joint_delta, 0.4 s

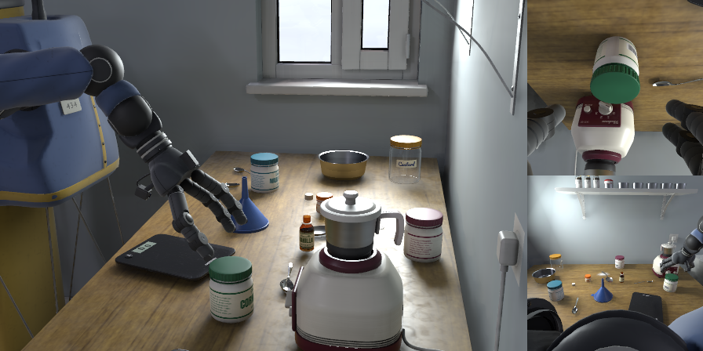R joints 129 78 -122 118 -63 -13 35, 763 -536 159, 61 1 -79, -1 100 0, 120, tips 0 -72 177, 15 70 178, -15 70 178. Torso joints 504. Base. Camera 1187 -1564 618, -30 91 -30, 95 31 -2

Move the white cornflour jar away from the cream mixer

R492516505521473518500501t500500500i500500500m500500500 B500500500
